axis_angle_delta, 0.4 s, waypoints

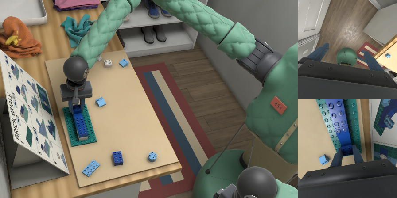R 745 -550 57, 0 0 -100, 93 -36 0, 30. L 719 151 241, 0 0 -100, 0 -100 0, 110. Camera 1238 229 1134, -52 -45 -73, -75 64 14

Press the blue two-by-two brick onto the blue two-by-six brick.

right position: -0.1 -0.1 -1.2; rotation: -0.43 0.87 -0.23 0.3; gripper: 0.0
left position: 0.0 0.0 0.0
